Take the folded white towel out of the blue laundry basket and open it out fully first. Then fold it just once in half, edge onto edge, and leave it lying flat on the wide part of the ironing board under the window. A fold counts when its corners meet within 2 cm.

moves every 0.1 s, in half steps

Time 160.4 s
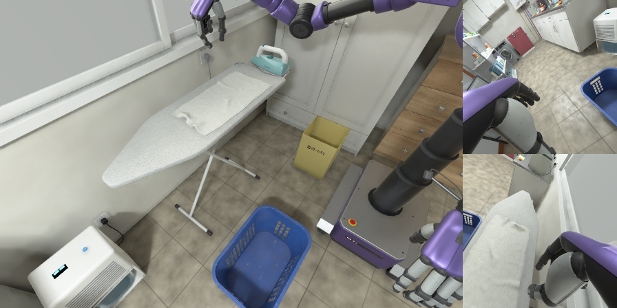C548 R478610543521597512416524452024t526547718i531617720m507576630r483570616l463568604e590591552 L646696304500600500562500578168t526518716i537318718m507317719r478316713l451319680e789649333

R496532422495478504500t500501500i500502500m498500500
R493544393495472504500t500506499i501496499m498500499r500500499l500501499
R493544387493470504500t500501500i501501500m498500500r499500500l500501500
R495542390492470507500t500505499i501498499r500500499
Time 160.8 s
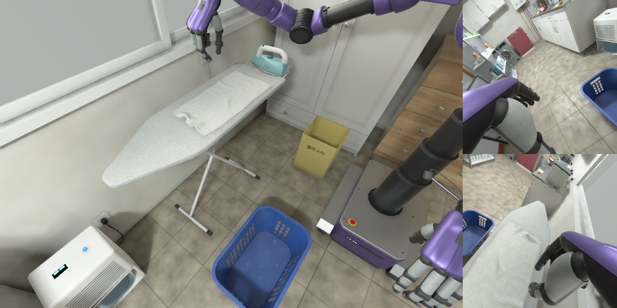C548 R476619521517598514428522435019t526551718i533616719m505576629r482570615l463569604e589595547 L646696304500600500562500578168t526518716i537318718m507317719r478316713l451319680e789649333

R495542392488470508500t501512497i502491497m499500496r500501496l501500497
R493542391486472509500t502521494i503481494m499499494r500500495l501501496
R493542391485472507500t502523493i503479494m499499494r500500495l501501496
R495544390485472507500t501514496i502487497m499500494r500500495l501501496
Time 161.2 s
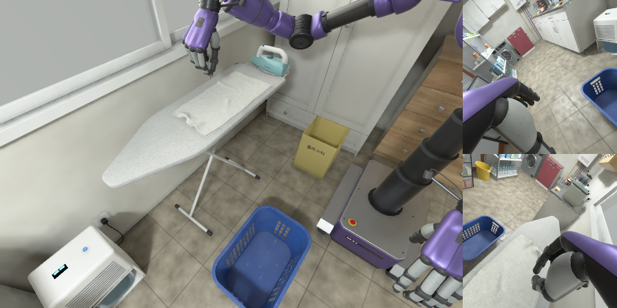C548 R474628498511599513444517419000t528573711i537595713m504575623r483570610l463570600e587599540 L646696304500600500562500578168t526518716i537318718m507317719r478316713l451319680e789649333

R495542392486472509500t498479506i496520506m499501503r500500504l500499504
R495542390486472509500i496521506m498501506r500500504l500498505
R495542390486472509500t498479505i496516504m498500505r500501505
R493542393486474509500i499502501m498500503r500500503
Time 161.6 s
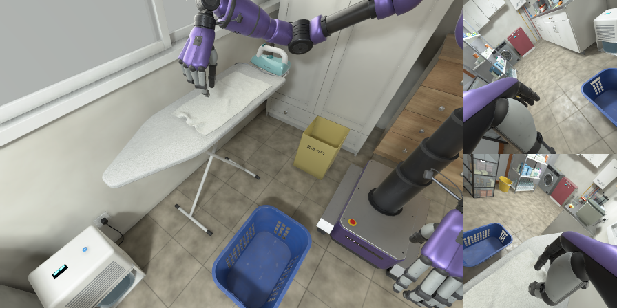C548 R472638475506599509463511408019t526550718i535615720m503576627r483571614l463568604e584601531 L646696304500600500562500578168t526518716i537318718m507317719r478316713l451319680e789649333

R493542397486474509500t500498500i499500500m498500503r500500502
R493544406488478508500
R496548415489482506500m498501502
R498550427489484506500i499499500
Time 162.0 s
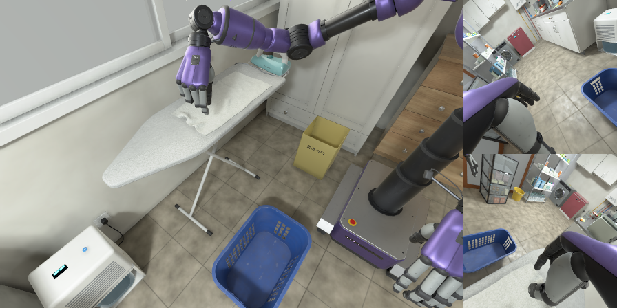C548 R470648455503600506479506402020t526549718i536616720m502575628r483570616l463568604e580603520 L646696304500600500562500578168t526519716i537318718m507317719r478316713l451319680e789649333

R497550436489486506500
R498552440489488506500r499500500
R498552442491490505500
R500536460494494506500
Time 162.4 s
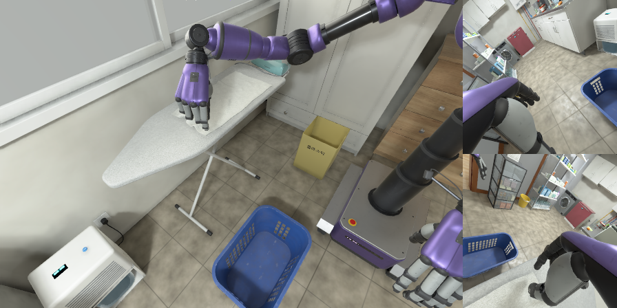C548 R469659442502600502488502401021t526549718i537616720m502575628r482570616l462568604e578604511 L646696304500600500562500578168t526519716i537318718m507317719r478316713l451319680e789649333

hold
R504496501
hold
R503500501498500501500
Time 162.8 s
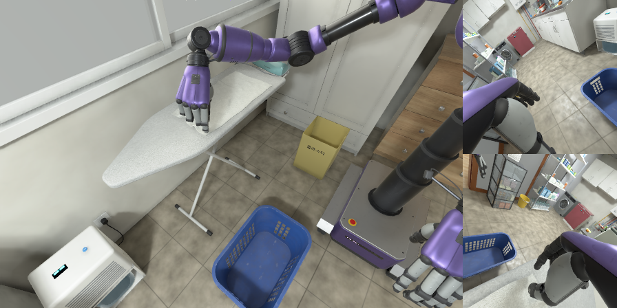C548 R469659441500600500488500401021t526549718i537616720m502575628r482570616l462568604e579606510 L646696304500600500562500578168t526518716i537318718m507317719r478316713l451319680e789649333

R499514498r499500500
R498526494
R500530494
R501526496
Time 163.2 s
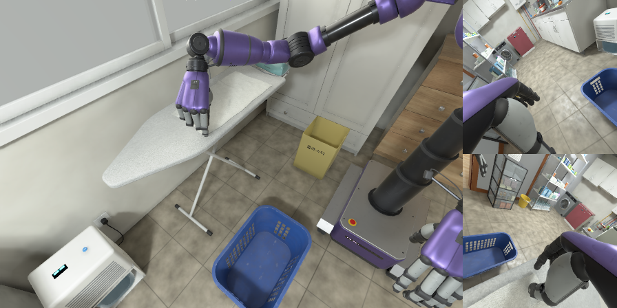C548 R468665440501600500489501401021t526549718i537616720m502575628r481570616l462568604e579606508 L646696304500600500562500578168t526518716i537318718m507317719r478316713l451319680e789649333

R501522497
R502518499
R503510501i496499500m501501502
R503510501i495499500m502501502
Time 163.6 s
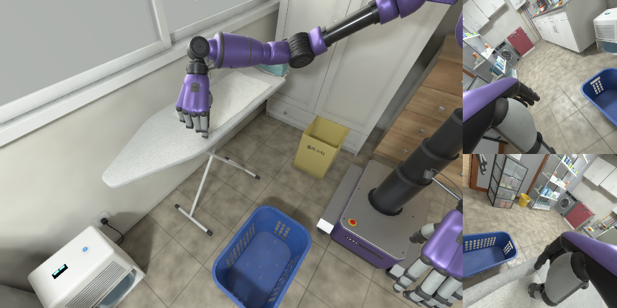C548 R468667440500600501489501401021t527549718i536616720m503575628r481570616l462568604e579607508 L646696304500600500562500578168t526518716i537318718m507317719r478316713l451319680e789649333

Ri494499499m503501502
Ri493498499
Rt499503500i493500499m504502502r501500500
Rt500505500i496498500
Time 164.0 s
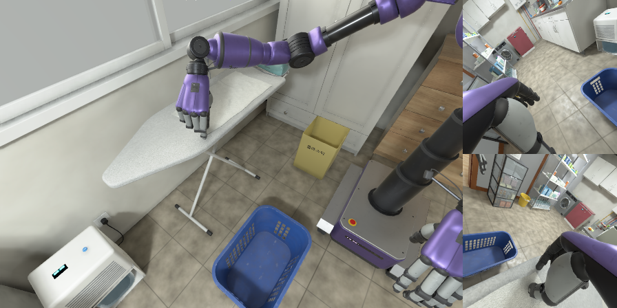C548 R468667440500600501488501401022t527549718i529619719m508574628r482570616l462568604e579607508 L646696304500600500562500578168t526518716i537318718m507317719r478316713l451319680e789649333

Rm503502502
Rt499500500i499496500
Ri498495499
Ri498495499
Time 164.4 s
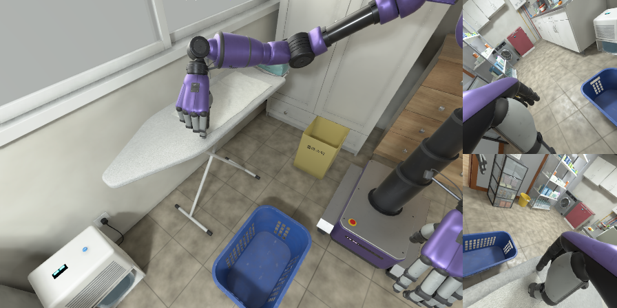C548 R468667440500600501488501401021t527549718i528616719m510576630r482570616l462568604e579607508 L646696304500600500562500578168t526518716i537318718m507317719r478316713l451319680e789649333

Ri499495500
hold
Ri499496500m501500500
Ri499494500
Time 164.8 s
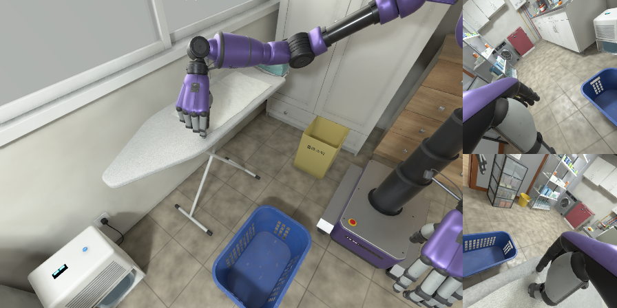C548 R468667440500600501488501401020t527548718i527612720m511576630r482570616l462568604e579607508 L646696304500600500562500578168t526518716i537318718m507317719r478316713l451319680e789649333

Ri500493500
Ri500493500
Ri501492499
Ri501492499
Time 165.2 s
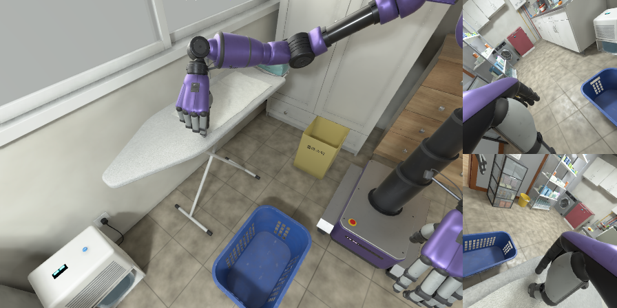C548 R468667440500600501488501401015t527548718i528604720m511576630r482570616l462568604e579607508 L646696304500600500562500578168t526518716i537318718m507317719r478316713l451319680e789649333

Ri501493500
Ri500495500
Ri500495500
Ri501493500
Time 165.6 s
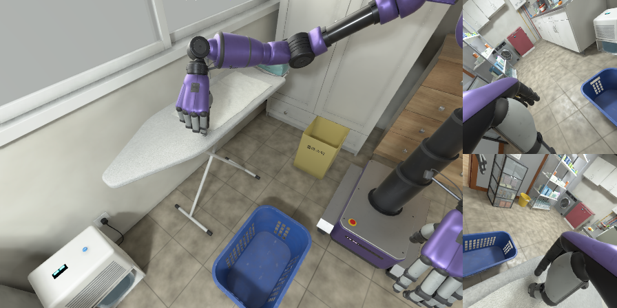C548 R468667440500600501488501401012t527548718i528598720m511576630r482570616l462568604e579607508 L646696304500600500562500578168t526518716i537318718m507317719r478316713l451319680e789649333

hold
Ri501493499
Ri501492498
Rt500513497i501489496m500500498r500501498l501501499
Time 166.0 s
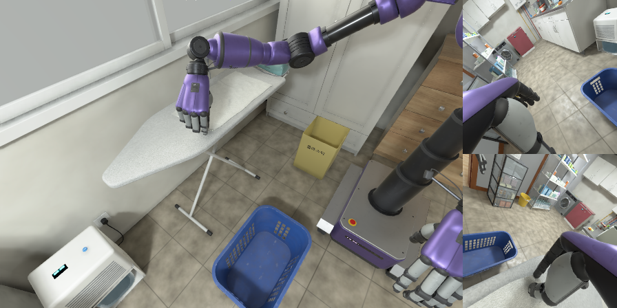C548 R468667440500600501488501401007t527549718i529589719m511576630r482570616l462568604e579607508 L646696304500600500562500578168t526519716i537318718m507317719r478316713l451319680e789649333

Rt502525494i504480492m500500495r501500495l501501496
Rt503537489i506472487m500499494l502501495
Rm500500494r500500495l501501496
Ri505475489m500500494r500500495l501501496
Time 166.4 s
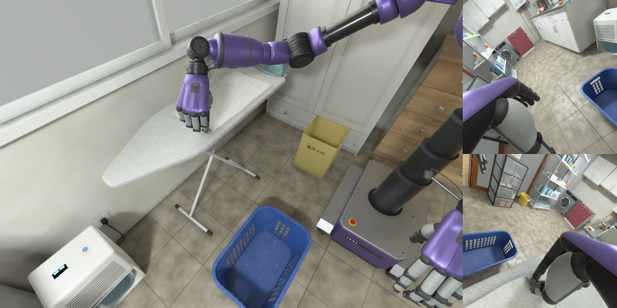C548 R468668440500600501488501401000t527556717i530583717m511576622r483570610l463569599e579607508 L646696304500600500562500578168t526518716i537318718m507317719r478316713l451319680e789649333

Rt503531490m500500494r500501495l501501496
Rt503532490i505474489m500500495r500501495l501501496
Rt503534489i505473488m500500495r499501495l500501496
Rm500500495r499501495l500501496
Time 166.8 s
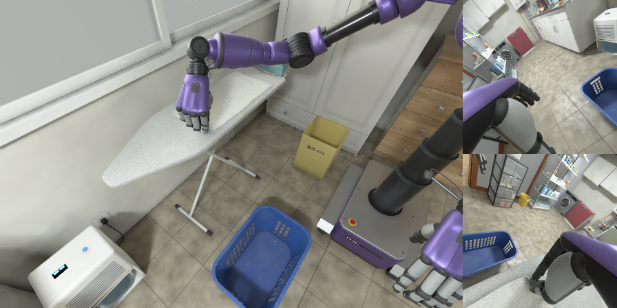C548 R468667440500600501488501401000t527556717i531581717m511576615r483571604l463571593e579607508 L646696304500600500562500578168t526518716i537318718m507317719r478316713l451319680e789649333

Rt503536488i505473487m500501495r499501495l500501496
Rr500502496l500501497
Rm500502498l500502498
R504506501m500502498r500503498
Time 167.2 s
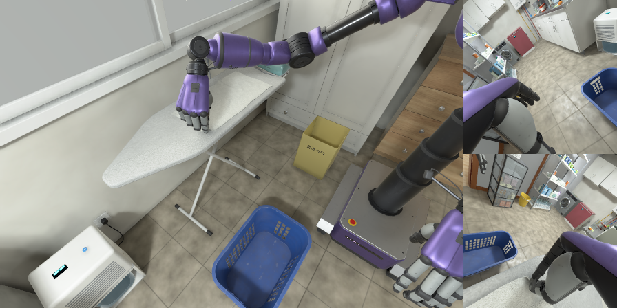C548 R467667440500600501488501401000t527556717i531581717m511577611r483573599l462573589e579607508 L646696304500600500562500578168t526518716i537318718m507317719r478316713l451319680e789649333

R502496506
R499484511r499503499
R495472516t503536488
R492464521r499501499
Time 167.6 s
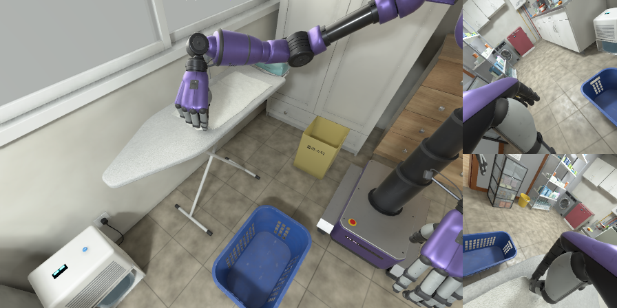C548 R466664442500600501489500401000t527556717i531582717m511578610r482575598l462574589e579606509 L646696304500600500562500578168t526518716i537318718m507317719r478316713l451319680e789649333

R489462526
R488468529t503536488
R492480521
hold
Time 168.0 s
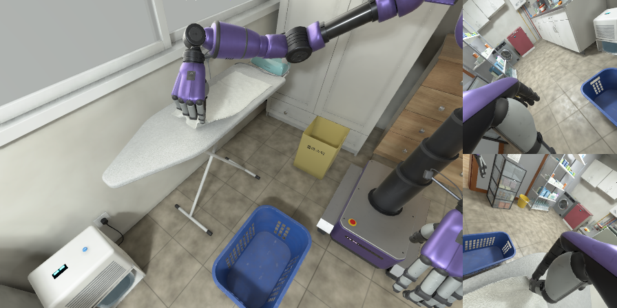C548 R464658447500600500489500401000t527556718i531582717m511578609r482575598l461574589e576602510 L646696304500600500562500578168t526519716i537318718m507317719r478316713l451319680e789649333

Rt503536488
hold
hold
Rt503536488
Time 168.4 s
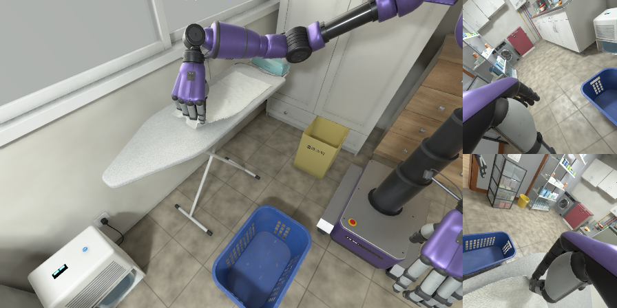C548 R464658446500600500489500401000t527557718i531582717m511578609r482575598l461574589e576602510 L646696304500600500562500578168t526518716i537318718m507317719r478316713l451319680e789649333

hold
hold
Rt503536488
hold
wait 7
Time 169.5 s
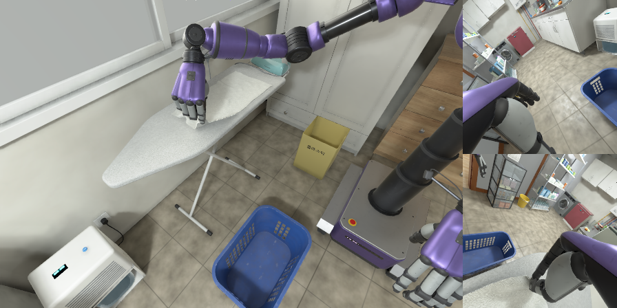C548 R464659446500600500489500401000t527557718i531582718m511578609r482575598l461574589e576602510 L646696304500600500562500578168t526518716i537318718m507317719r478316713l451319680e789649333

hold
hold
hold
hold
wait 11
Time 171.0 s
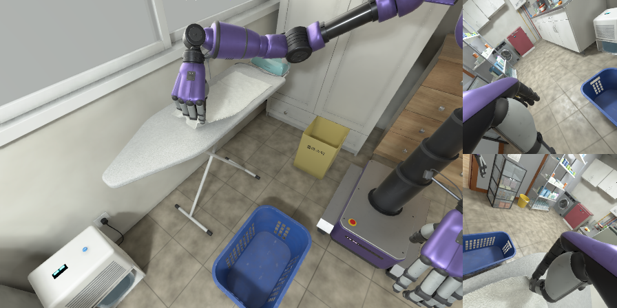C548 R464659446500600500489500401000t527557718i531582718m511578609r482575598l461574589e576602510 L646696304500600500562500578168t526518716i537318718m507317719r478316713l451319680e789649333

hold
hold
hold
hold
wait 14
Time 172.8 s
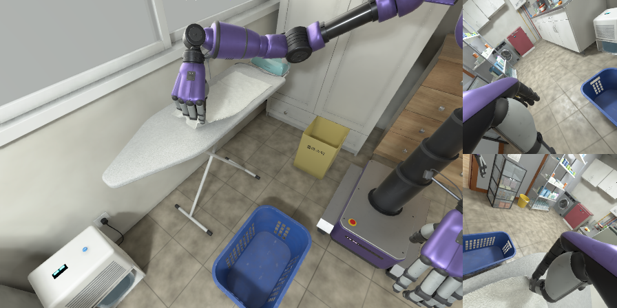C548 R464659446500600500489500401000t527557718i531582718m511578609r482575598l461574589e576602510 L646696304500600500562500578168t526518716i537318718m507317719r478316713l451319680e789649333

hold
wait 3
R492492540
R481486579
R476480602
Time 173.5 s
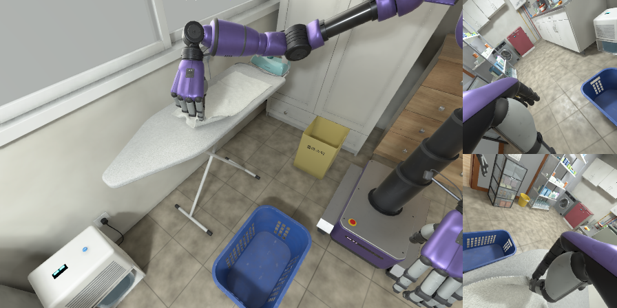C548 R461657454500600501489501401000t527557718i531582718m511578609r482575598l461574589e575599513 L646696303500600500562500578168t526518716i537318718m507317719r478316713l451319680e789649333

R482482602
R485482597
R488478596
R495478598
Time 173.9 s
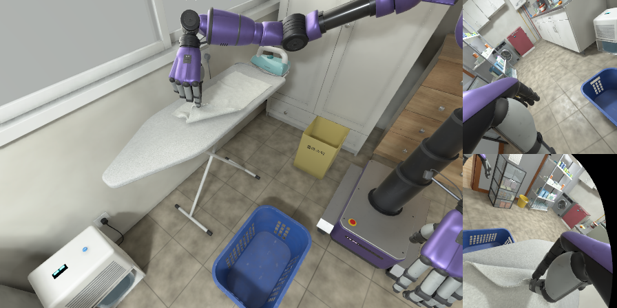C548 R457653474500600499489499401000t527557718i531582718m511578609r482575598l461574589e573591520 L646696304500600500562500578168t526518716i537318718m507317719r478316713l451319680e789649333

R500478601
R508482598504502499500
R516484596504506499500
R521488588504512499500e507502517
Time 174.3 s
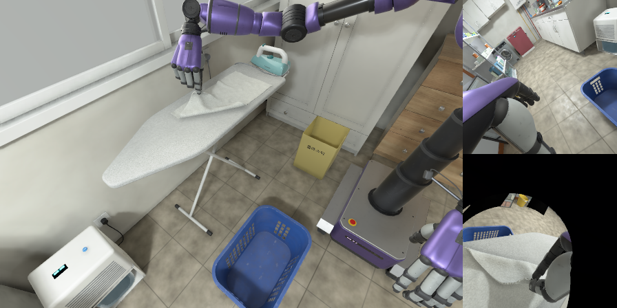C548 R457649495499600498487498401000t527557718i531582718m511578609r482575598l461574589e574586530 L646696304500600500562500578168t526518716i537318718m507317719r478316713l451319680e789649333

R525492580503516497500
R527496567505520496500
R530498555505522496500
R532500549505522496500
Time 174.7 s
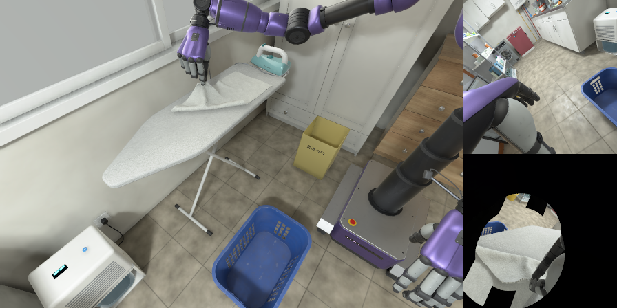C548 R462647511498600498472498404000t527557718i531582718m511578609r482575598l461574589e583593539 L646696304500600500562500578168t526518716i537318718m507317719r478316713l451319680e789649333

R535498550505522494500
R542498552505526494500
R551500555503530495500
R562502556503532495500
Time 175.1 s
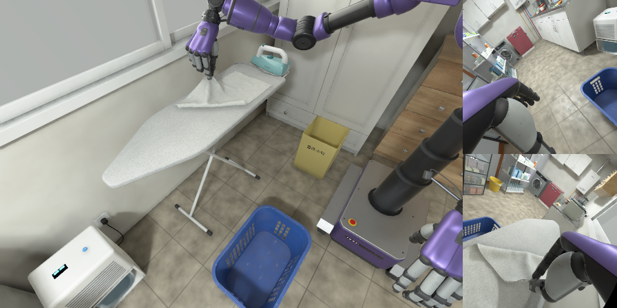C548 R470646523498600499452498412000t527557718i531582718m511578609r482575598l461574589e596604546 L646696304500600500562500578168t526518716i537318718m507317719r478316713l451319680e789649333

R569504554503532495500
R574506548503532495500
R579508544502534493500
R584508539500534494500
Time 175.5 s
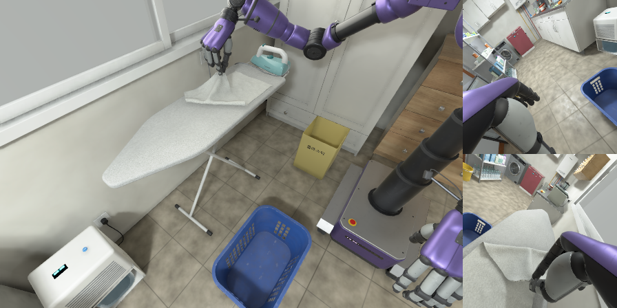C548 R485646535497600500430498428000t526557718i531582717m511578609r482575598l461574589e615619550 L646696304500600500562500578168t526518716i537318718m507317719r478316713l451319680e789649333

R588510533500532494500
R592514525501532491500
R595516520501532491500e567548479
R597516513500532494500
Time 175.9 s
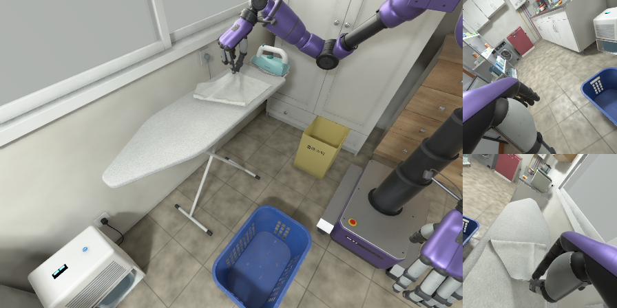C548 R504648541497600500414498449000t526557718i531582717m511578609r482575598l461574589e635633547 L646696304500600500562500578168t526518716i537318718m507317719r478316713l451319680e789649333

R599520508500532494500
R600522504499532492500
R598524498499532492500
R592526494499530492500t504536488
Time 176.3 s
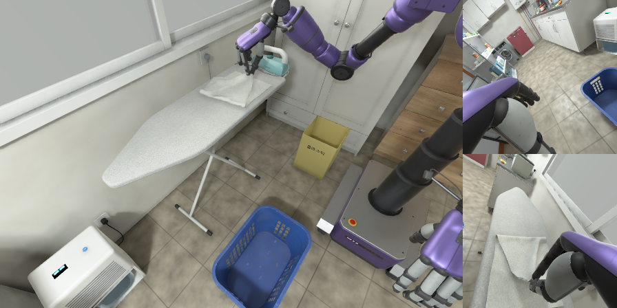C548 R525652543497600500404497473000t526557718i531582717m511578609r482575598l461574589e657644539 L646696304500600500562500578168t526518716i537318718m507317719r478316713l451319680e789649333

R587528491500526494500
R577528492498520494500e551524456
R567528492498516494500
R552528492498512492500
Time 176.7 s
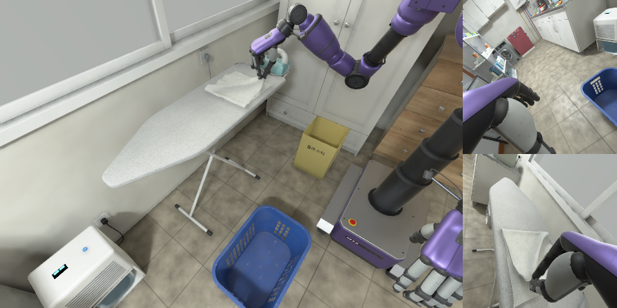C548 R541658541497600500400497491000t525558718i531582718m511578609r482575598l461574589e674651528 L646696304500600500562500578168t526518716i537318718m507317719r478316713l451319680e789649333

R543528491499506492500
R534526494500502494500
R524520497
R512510498
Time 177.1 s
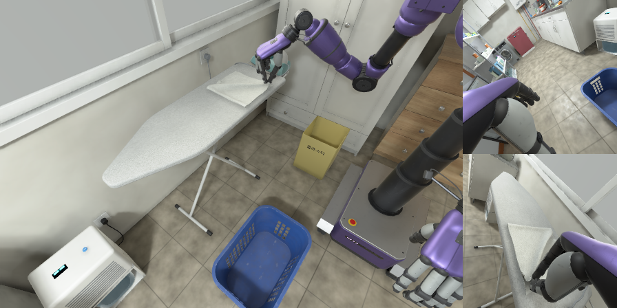C548 R548663539499600501400499494000t525558718i531582718m511578609r482575598l461574589e682652524 L646696304500600500562500578168t526518716i537318718m507317719r478316713l451319680e789649333

hold
hold
hold
Rt504534488i504475488m500500501r500500501
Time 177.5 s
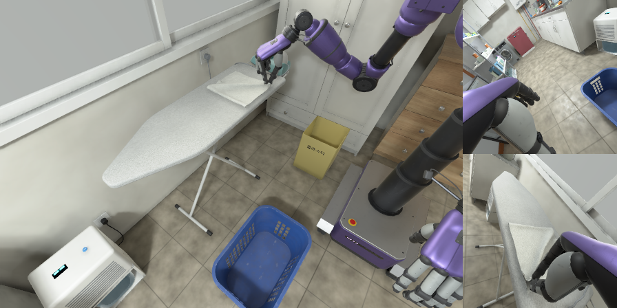C548 R549664539500600501400500494000t525558718i531582718m511578609r482575598l461574589e682652525 L646696304500600500562500578168t526518716i537318718m507317719r478316713l451319680e789649333

Rt503519494i501495497m500499507r500497504l502497504
Rt502499498i497521502m500496513r500496511l503494507
Rt501489500i496530503m500499512l502496512
Rt501484501i496529501m500500511r500499507l501498510
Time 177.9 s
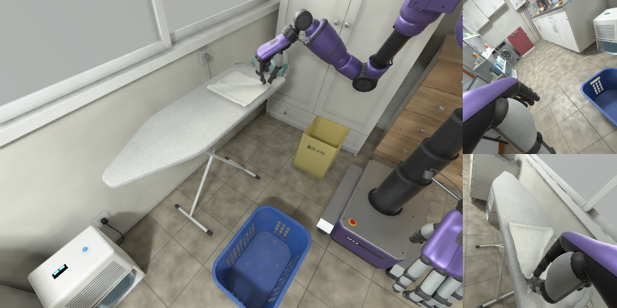C548 R549664539500600500400500494004t527557716i529600719m511575622r482571608l463568597e682652525 L646696304500600500562500578168t526518716i537318718m507317719r478316713l451319680e789649333

Rt499488502i497520500m500500504r500500504l500501505
Rt500496500i499508499m500500504r500500504l500500503
Ri499502500m500500503r500500504l500500502
Rt500501500
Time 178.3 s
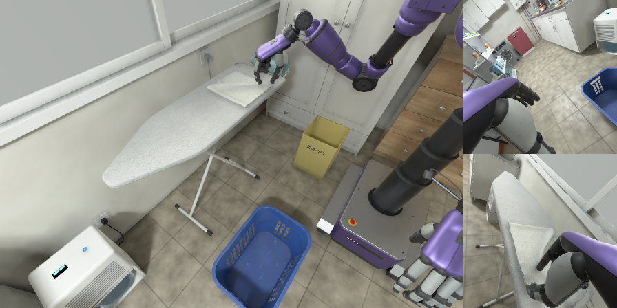C548 R549664539500600500400500494025t526546717i527618719m511576628r483571613l463568604e682652525 L646696304500600500562500578168t526518716i537318718m507317719r478316713l451319680e789649333

Rr500499503
Rt500502500r500499501
Rt500506499i500495499m500500498r500500498l501501498
Rt501508499i501493499m500499494r500500495l501501495
Rt500505499i500495499r500500495l502501495
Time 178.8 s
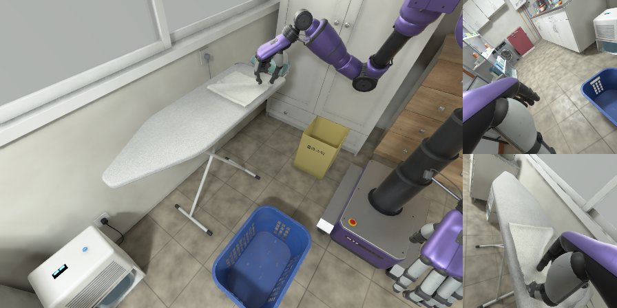C548 R549664539500600500400500494018t527551717i527615719m511576626r483570613l463569602e682652525 L646696304500600500562500578168t526518716i537318718m507317719r478316713l451319680e789649333

Rt500501500m500500494r500500495l501501496
Rm500500494r500501495l500501496
R509500503t500498501i500502501m500501496
R527500504m500501500r500501499l500500499
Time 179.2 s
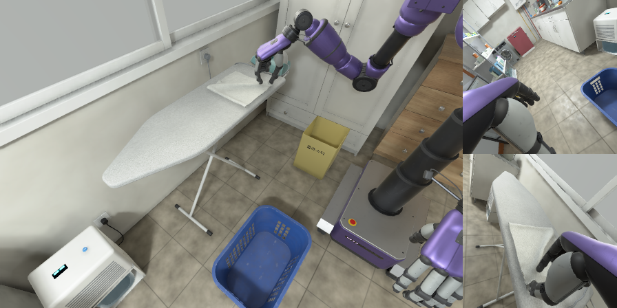C548 R549664539500600501400500494016t527552717i527613719m512576619r483571607l463570596e682652525 L646696304500600500562500578168t526518716i537318718m507317719r478316713l451319680e789649333

R541500504m499501503r500501502l501499502
R547500504m499500504r500500503l501499503
R545496504t499497500i499501500m500500504r500500504l500499503
R540488506t500495500i499503500m500500504r500500504l500499503
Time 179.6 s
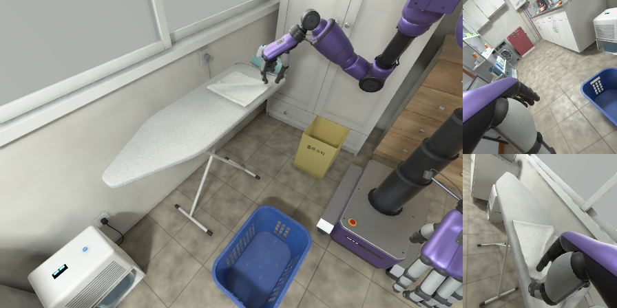C548 R558663540499600501400499494019t527550718i527615719m511576622r483571610l463569599e691652523 L646696304500600500562500578168t526518716i537318718m507317719r478316713l451319680e789649333

R529474505m500500504r500500504l500500503
R518456505t500498500m500500504r499500504l501500503e467498515
R501442508499498496500m500500504l501500503
R474436517500496494500m500501504r500499502
